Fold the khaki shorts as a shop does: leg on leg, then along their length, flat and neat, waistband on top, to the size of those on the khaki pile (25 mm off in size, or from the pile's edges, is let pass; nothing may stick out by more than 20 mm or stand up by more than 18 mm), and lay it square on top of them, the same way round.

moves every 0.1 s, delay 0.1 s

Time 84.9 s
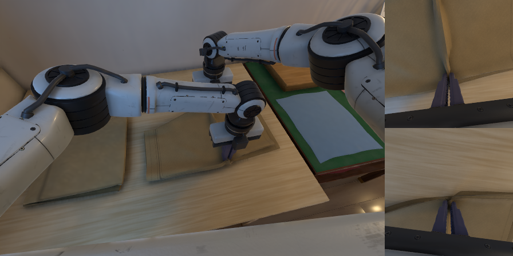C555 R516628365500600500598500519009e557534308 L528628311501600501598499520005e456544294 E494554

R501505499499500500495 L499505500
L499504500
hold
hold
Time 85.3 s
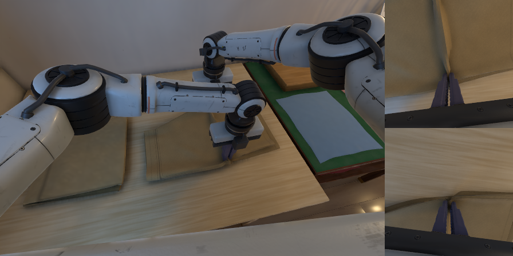C555 R516628365500600500598500519009e557534308 L528628311501600500598499520005e456543294 E494554

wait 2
R500503500
R500501500500500500504 L498504500
R500500499
R501499500500500500510
R501498500500500500503
R500498500500500500509
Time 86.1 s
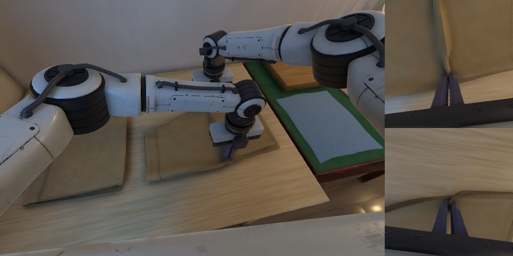C555 R516628365500600501598500519012e557533308 L528628311501600500598499520005e456543294 E494554

L499504499
R500499500500500500512
R500498501
R500497501500500500510 L498503499
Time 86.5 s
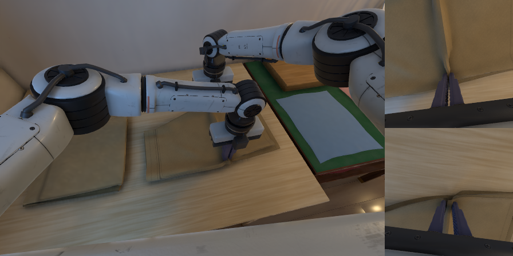C555 R516627365500600501598500519029e558532308 L528628311501600500598499520005e456543294 E494554

R499497501
R499496501499500500507 L499503500
R499496502500500500500
R499497504501501500500 L499503499
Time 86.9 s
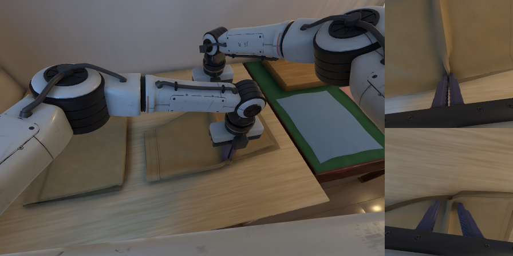C555 R516625365500600500598500519046e557532308 L528627311501600500598499520005e456543294 E494554

R500499505502503500500
R500500505503505501500
R500500506503506501500
R499499506503506500500 L499502499
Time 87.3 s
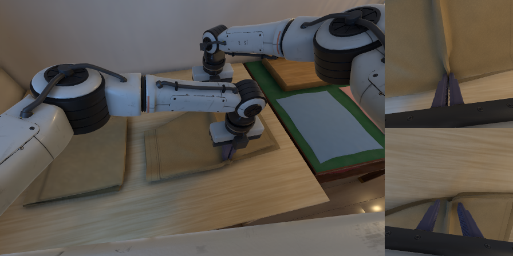C555 R516625367499600503599500515046e558531308 L528627311501600500598499520005e456543294 E494554

R498500506504506500500
R499500507504506500500
R500500508504506500500
R498500508503506500500
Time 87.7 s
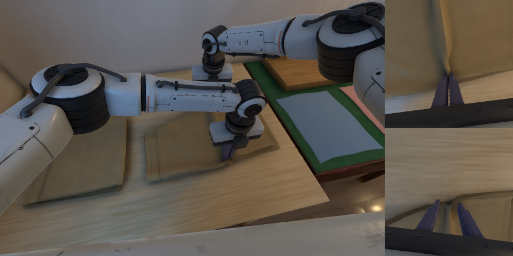C555 R516624370500600509600500506046e558530308 L528627311501600500598499520005e456543294 E494554

R499500505502503500500
R500500502501501500500
hold
hold
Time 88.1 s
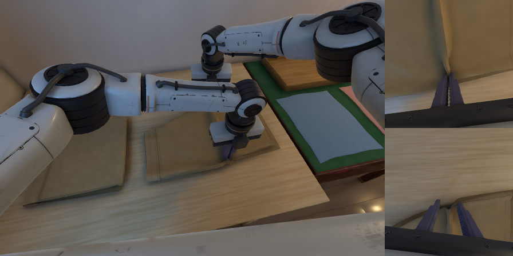C555 R515624372500599512600500500046e557530308 L528627311501600500598499520005e456543294 E494554

R499500501500495500503
R499500503499491500504
R499500503499489500500
R498500502499489500506
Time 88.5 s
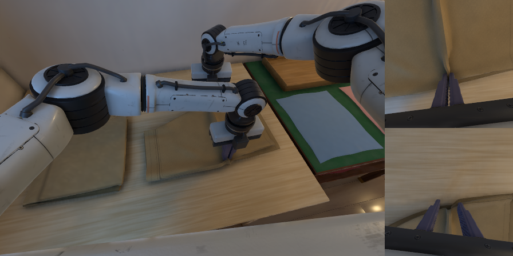C555 R515624372500599511600500507046e556531308 L528627311501600500598499520005e456543294 E494554

R499500502499489500500
R499501502499489500500
R498500502500489500500
R499500502500489500504
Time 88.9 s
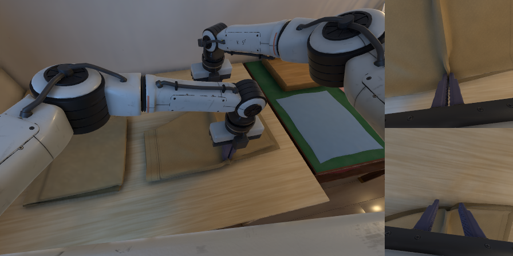C555 R514624373498600510597500524052e555533308 L528627311501600500598499520005e456543294 E494554

R500500501499489500500
R499501500499490500500
R499502500499493500500
R500503500500496500500
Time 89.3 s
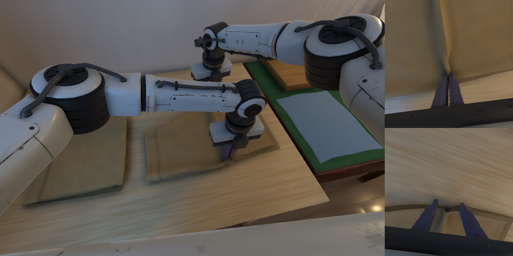C555 R514624374496600508592500540056e555534307 L527627311501600500598499520005e456543294 E494554

R500504500500497500500
R501505501500497500500
R500506500500498500500
R500505500500498500500
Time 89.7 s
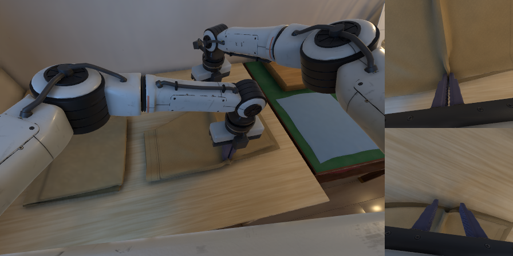C555 R514626374496600508589500545056e554536307 L527627311501600500598499520005e456543294 E494554

R500503500499498500500
R500502500499498500500
R500501499
R501501498
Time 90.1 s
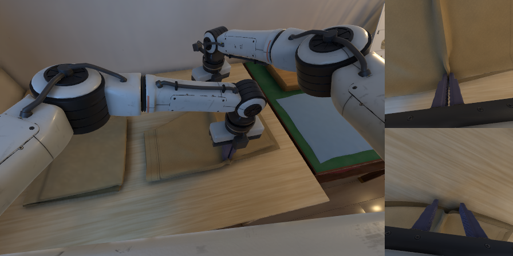C555 R514627374496600507588501548056e553537307 L528627311501600500598499520005e456543294 E494554

R502500498
R502500497
hold
hold
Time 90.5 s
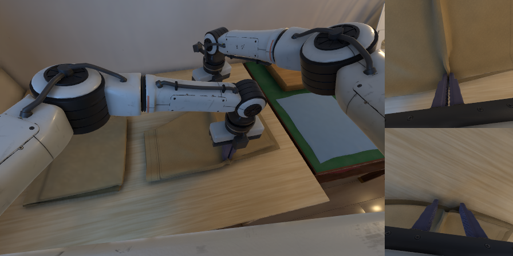C555 R515627373496600507588500548056e555536307 L528627311501600500598499520005e456543294 E494554

hold
R499501500
R499503500
R500504500
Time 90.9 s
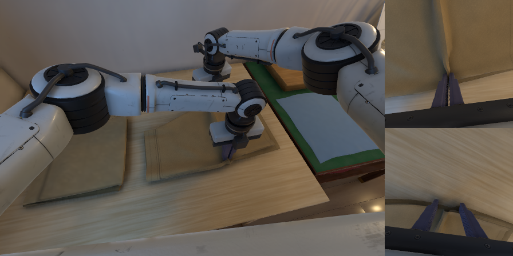C555 R514627373496600507588501548056e555536307 L527627311501600500598499520005e456543294 E494554

R500504500
R500503500
R500504501
hold
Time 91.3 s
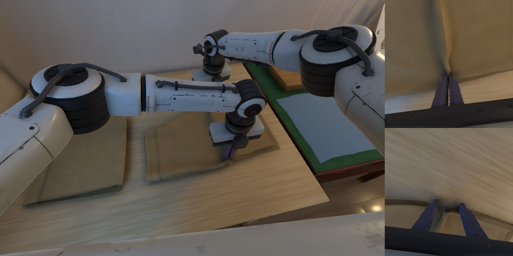C555 R514629373496600507588500548056e555537307 L527627311501600501598499520005e456543294 E494554

R500504500
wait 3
R500505500
hold
hold
R500504500500500500496
hold
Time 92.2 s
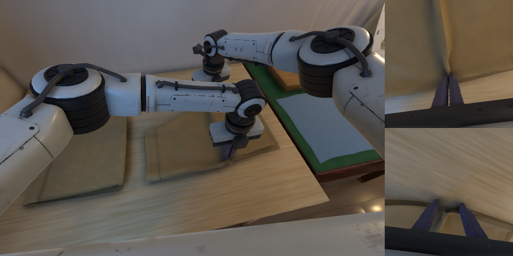C555 R514629373496600507588500548056e554538307 L527627311501600501598499520005e456543294 E494554

hold
hold
R500505500
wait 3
R500504500500500500496
hold
R500505500
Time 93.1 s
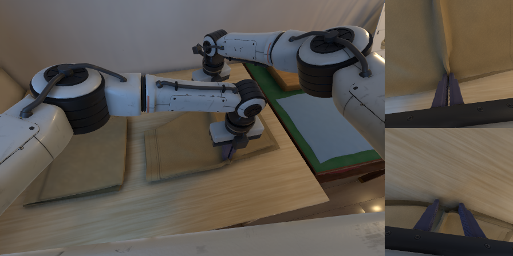C555 R514629373497600507588500548052e554537307 L527627311501600501598499520005e456543294 E494554

hold
hold
R500504500500500501497
hold
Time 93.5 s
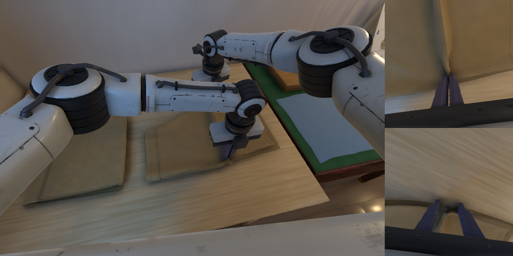C555 R514629373496600507588500548046e554538307 L527627311501600501598499520005e456543294 E494554

R500505500
R500505500500500500497
hold
R500504499500500500497
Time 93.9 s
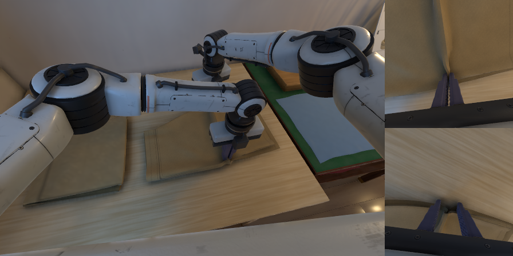C555 R514629373496600507588500548043e554537307 L527627311500600501598499520005e456543294 E494554

hold
R500505500499499500497
hold
R501505500500500500497
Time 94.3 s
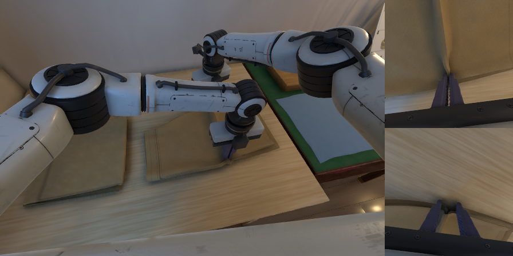C555 R514629373496600507588500548038e554538307 L527627311500600501598499520005e456543294 E494554

hold
R500504500500500501497
hold
R500505500500500500497
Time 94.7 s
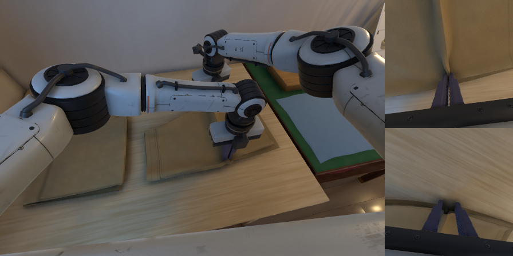C555 R514629373496600507588500548033e554538307 L528627311501600501598499520005e456543294 E494554

hold
R500504499500500500497
hold
R501504500500500500497
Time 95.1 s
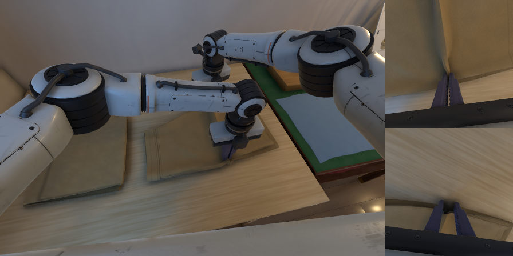C555 R514629373496600507588500548028e554537307 L527627311501600501598499520005e456543294 E494554

R501505500
R500505500500500500497
hold
R500505499499500501497
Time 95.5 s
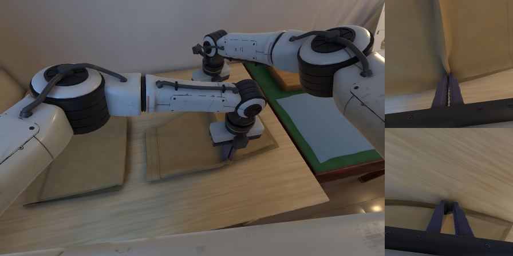C555 R514629373496600508588499548023e554537308 L527627311501600501598499520005e456543294 E494554

hold
R501504500500500500496
hold
R500505500
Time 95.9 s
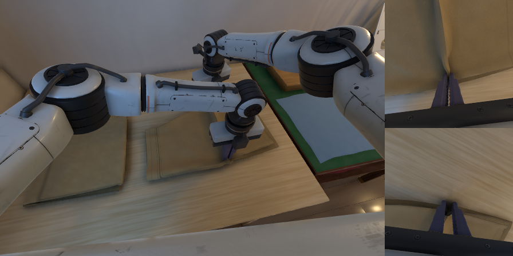C555 R514629373496600507588500548017e554537307 L527627311501600501598499520005e456543294 E494554

hold
R500504500500500500496
hold
R500504500500500500497
hold
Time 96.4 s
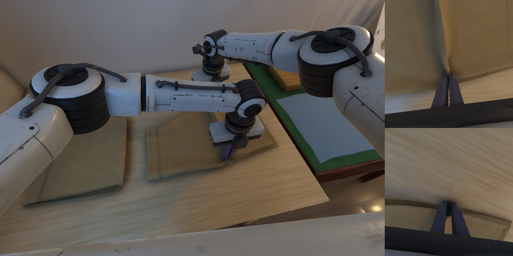C555 R514629373496600507588500548013e554537307 L527627311501600501598499520005e456543294 E494554

hold
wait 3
R501504500500500501497
hold
R500503499
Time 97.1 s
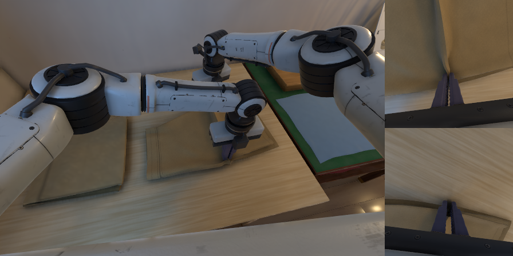C555 R514629373496600507588500548009e554537307 L528627311501600501598499520005e456543294 E494554

hold
R501503500500500500495
R501502500
hold
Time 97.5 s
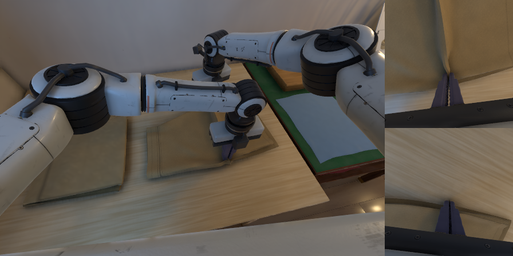C555 R514629373495600507588500548002e555537308 L528627311501600501598499520005e456543294 E494554

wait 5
R501501501 L499501499
R501499501500501499500 L499499499
R501496501500502499500 L499497499
R500493501500502500500 L499494499499500500490
R500490501500502500500 L500491500
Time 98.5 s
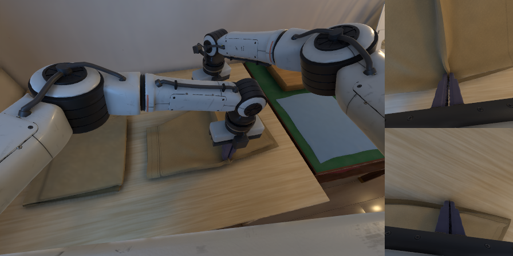C555 R514628372496600507588500547002e555536307 L527626311500600500598500520004e456543294 E494554

R500489500500503500500 L500489500
R500488500500503500500 L500488500
R501488500500503500500 L500488500
R500488500500503500500 L500489499
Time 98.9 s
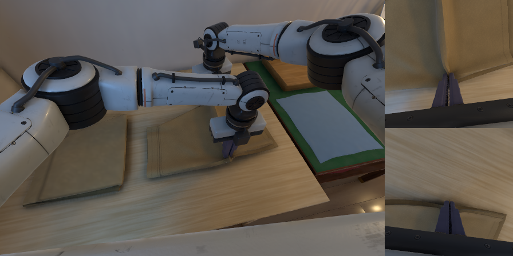C555 R514623372497600507590500543002e556533308 L527622311500600500598500520004e455540294 E494554

R500488500500503500500 L500489499
R500488501500502500500 L500488500
R500489501500502500500 L500488500
R500488500500503500500 L500489500500501500500
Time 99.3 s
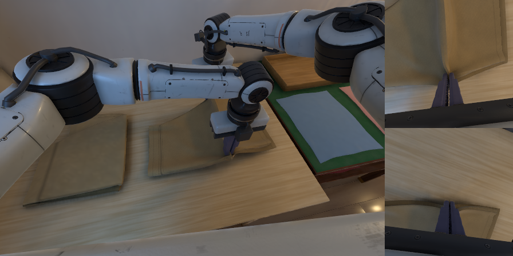C555 R515618372497600507592500539002e557530308 L527617311500600500598500520004e454538295 E494554

R500488500500503500500 L500489499
R500488500500503500500 L500489499
R500488500500503500500 L500489500
R500488500500503500500 L500488500e502491501
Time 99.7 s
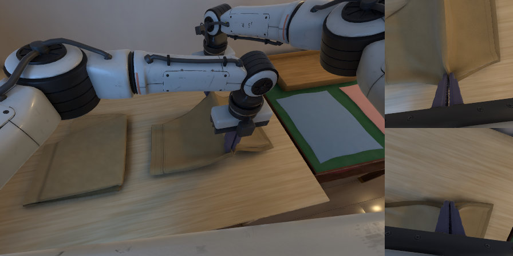C555 R515613372497600507594500535002e558527307 L527612311500600500598500520004e454536295 E494554

R500489500500503500500 L500488499
R500489500500503500500 L500488499
R500488501500503499500e497490499 L500488500499500501500
R500490500500503499500 L500491500
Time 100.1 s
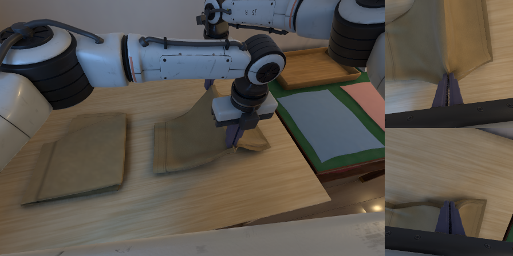C555 R515606372498600507595500531002e558523307 L527605311500600500598500520004e453530295 E494554

R500491500500502500500 L500493500
R500495500500501500500 L500494499
R500495501 L500495500
R499497500500501500500
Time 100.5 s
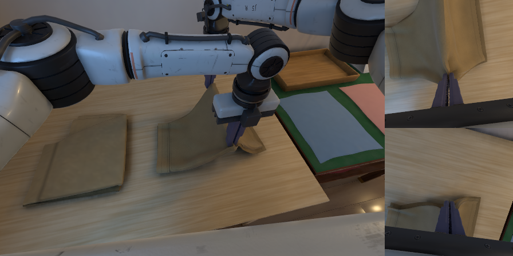C555 R515604372499600507596499528002e558522307 L527603311499600500598501520004e454530295 E494554

hold
hold
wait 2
R500498500 L500497499
R500495500 L500494499
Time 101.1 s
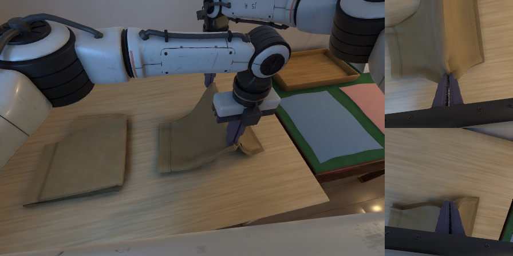C555 R515603372499600507596499527002e557521307 L527602311499600500598501520004e454529295 E494554

R500491500 L500491500
R500488500 L500489500
R500485501 L500486500
R500482501 L500483500
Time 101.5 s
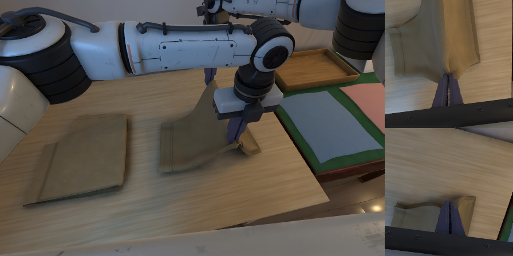C555 R515600372499600507596499527002e558519307 L527599311499600500598501519004e454528295 E494554

R500481500500501500500 L500481500500500499500
R501481500 L500481499
R501480500501501501500 L500481499
R500480500 L500481500
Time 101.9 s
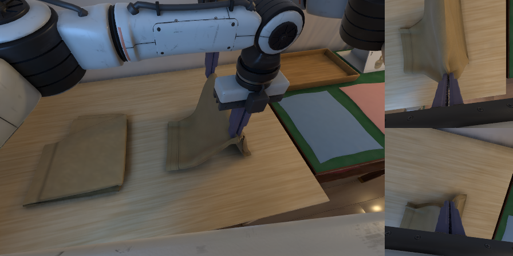C555 R515592372499600507596499527002e558516306 L527591311500600500598500519004e453524295 E494554

R500480500500501500500 L501481500
R500481500 L500480499
R500481500 L500480499
R500480500 L500481499
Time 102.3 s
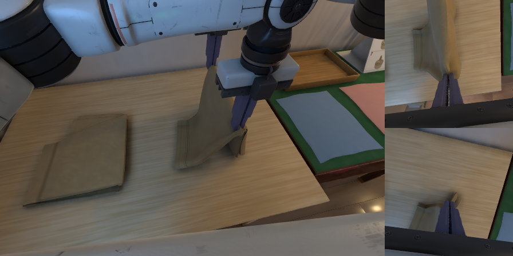C555 R515583372498600508597500526002e558512305 L527582311500600500598500520004e454520294 E494554

R500480500500501500500 L500481500
R500480500 L500481500
R499481500 L501481499
R500481500501501500500 L500481499
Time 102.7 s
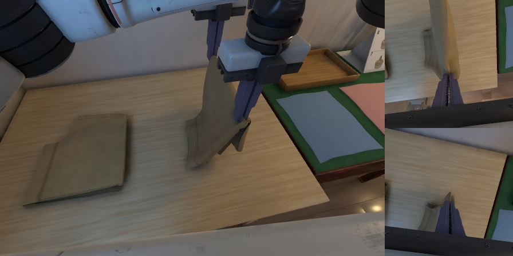C555 R515574372498600507597500525002e557508304 L527574311500600500598500520004e454516294 E494554

R500480500501501501500 L500481500
R500480499 L500480499500500501500e503485495
R500481498499500501500 L499481498
R499481497499500502500 L498481497500500502500e504484494
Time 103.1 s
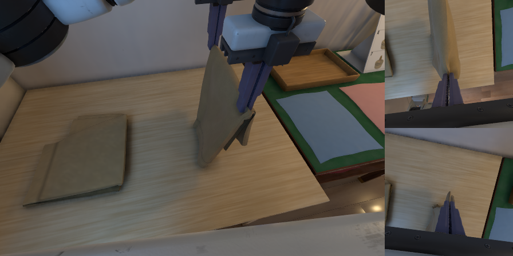C555 R515566372497600508597501524002e556505303 L527566310500600500598500520004e456511292 E494554

R498482497 L498481497499500502500e505482493
R499482496500500502500 L499482497499500502500e505484493
R499484496 L499485496e505487495
R499487496 L499488497500500501500e503489495
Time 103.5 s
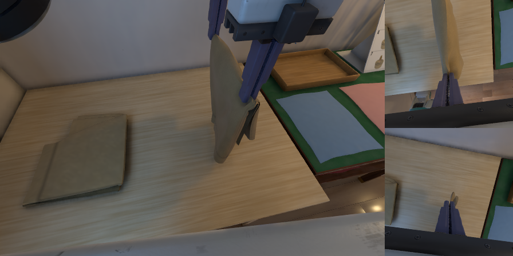C555 R514558371495600507597504524002e556502302 L526557309497600499598503520004e457504289 E494554

R499491497499500501500 L499491498500500501500e502490495
R499493499 L499493498e502491496
Le501495498
hold
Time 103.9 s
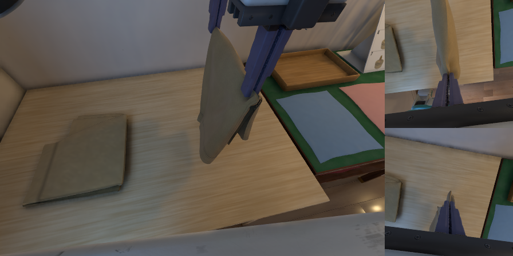C555 R514553369493600507597505524002e556500301 L526553308496600499598504519004e458500287 E494554

hold
hold
hold
hold
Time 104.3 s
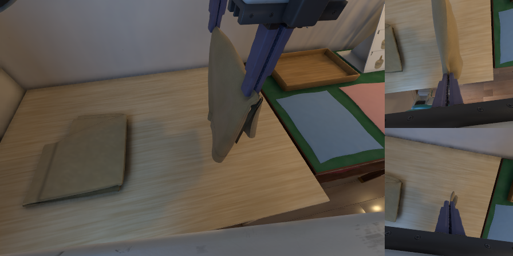C555 R514553369493600507597505524002e556500301 L526553308496600499598504520004e458499287 E494554

hold
hold
hold
L500499500
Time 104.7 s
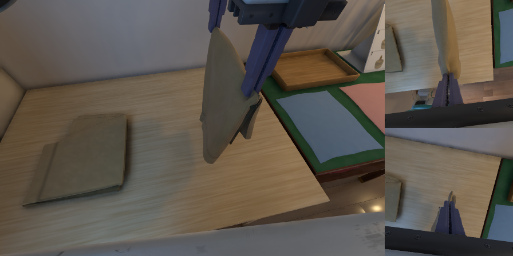C555 R514553369493600507597505524002e556500301 L526553308496600499598504520004e458499287 E494554

hold
hold
hold
hold
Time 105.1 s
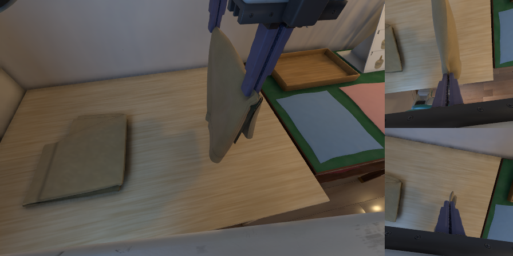C555 R514553369493600507597505524002e556500301 L526553308496600499598504520004e458499287 E494554

hold
hold
hold
hold
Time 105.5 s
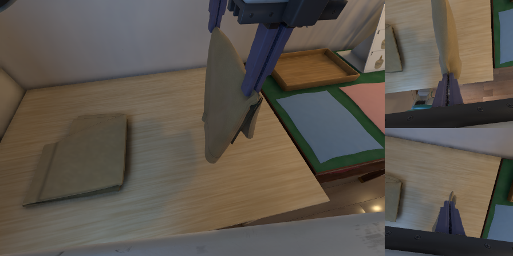C555 R514553369493600507597505524002e556500301 L526553308496600499598504520004e458499287 E494554

hold
hold
hold
hold
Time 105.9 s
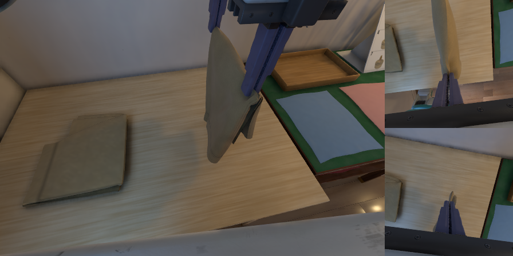C555 R514553369493600507597505524002e556500301 L526553308496600499598504520004e458499287 E494554

hold
hold
hold
hold
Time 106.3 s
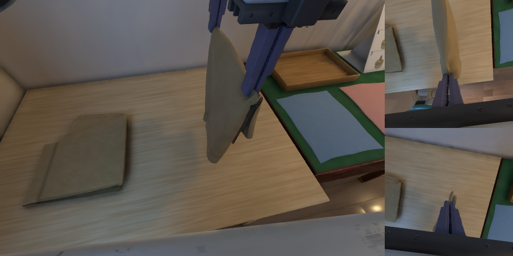C555 R514553369493600507597505524002e556500301 L526553308496600499598504520004e458499287 E494554

hold
hold
hold
hold
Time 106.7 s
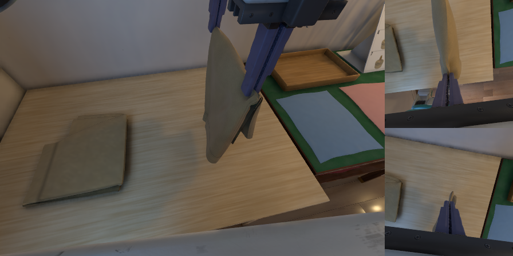C555 R514553369493600507597505524002e556500301 L526553308496600499598504520004e458499287 E494554

hold
hold
R500497500 L500497500
R500490500e502488499 L500491500e501491500
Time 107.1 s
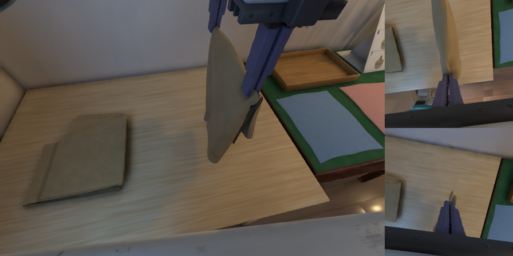C555 R514553369493600507597505524002e556500301 L526553308496600499598504520004e458499287 E494554

R500483500e503479499 L500483499e501482500
R500480500e502478500 L500480499e501479500
R500485499e501484500 L500484499e501484500
R500491500e501491500 L499491500e501491500
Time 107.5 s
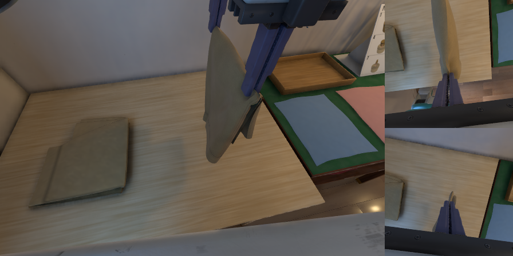C555 R514553370493600507597505524002e556500301 L526553308496600499598504520004e458499287 E494554

Re500497499
L500500500
hold
hold
